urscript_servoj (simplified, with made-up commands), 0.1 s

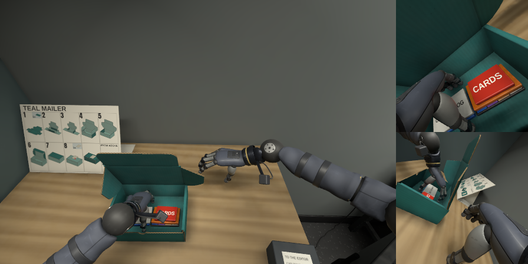R joints 59 40 -75 87 116 -41 -61, 541 -47 979, 6 37 -93, 15 91 37, 88, tips 15 -5 124, 21 98 125, 4 99 125, -12 98 122, -27 98 106. L joints 4 36 -34 121 6 -74 47, 441 190 876, 1 0 -100, -100 -2 -1, 87, tips 11 4 124, 21 -97 126, 4 -99 125, -12 -99 122, -28 -99 105. Torso joints 799. Base. Camera 133 1 1520, 77 2 -64, 3 -100 0
right: servoj([1.0260, 0.6918, -1.3078, 1.5100, 2.0260, -0.7170, -1.0717])
right: rq_move(21)
right: set_thumb([0.015, -0.005, 0.124])
right: set_index([0.021, 0.098, 0.125])
right: set_middle([0.004, 0.099, 0.125])
right: set_ring([-0.012, 0.098, 0.122])
right: set_little([-0.027, 0.098, 0.106])
left: servoj([0.0762, 0.6331, -0.5887, 2.1076, 0.1027, -1.2895, 0.8139])
left: rq_move(25)
left: set_thumb([0.011, 0.004, 0.124])
left: set_index([0.021, -0.097, 0.126])
left: set_middle([0.004, -0.099, 0.125])
left: set_ring([-0.012, -0.099, 0.122])
left: set_little([-0.028, -0.099, 0.105])
set_torso([0.799])
set_base([0.000, 0.000, 0.0000])

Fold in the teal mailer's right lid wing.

right: servoj([1.0274, 0.6834, -1.3062, 1.4976, 2.0280, -0.7228, -1.0753])
right: set_index([0.021, 0.097, 0.125])
right: set_little([-0.028, 0.098, 0.106])
left: servoj([0.0656, 0.6294, -0.5946, 2.0823, 0.0997, -1.2678, 0.8179])
left: rq_move(66)
left: set_thumb([0.015, -0.004, 0.125])
left: set_index([0.021, -0.094, 0.126])
left: set_middle([0.004, -0.098, 0.126])
set_base([0.000, 0.000, -0.0001])
